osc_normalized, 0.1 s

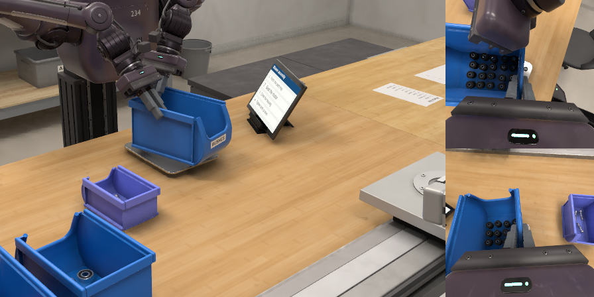R 521 -163 154, 68 19 -71, 27 -96 0, 12. L 403 -98 145, 14 -49 -86, -96 -27 0, 10. Camera 1703 -1041 747, -67 61 -42, 67 74 3

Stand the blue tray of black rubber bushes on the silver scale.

[-0.005, -0.001, -0.029, 0.000, 0.000, 0.000, 0.99, -0.005, 0.000, -0.028, 0.000, 0.000, 0.000, 1.00]
